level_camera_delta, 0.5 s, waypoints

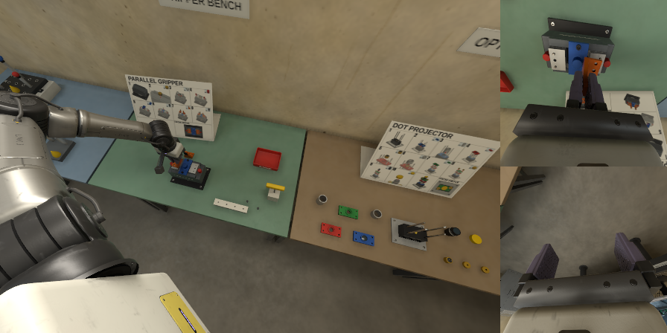R 469 533 -236, 0 100 0, 71 0 -71, 94. L -310 754 405, 0 100 -1, -95 0 32, 9. Base. Head 45 64. Camera 941, 0 90 44, 100 0 0

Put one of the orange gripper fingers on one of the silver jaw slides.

R500500500500500500500 L487513508501493500492
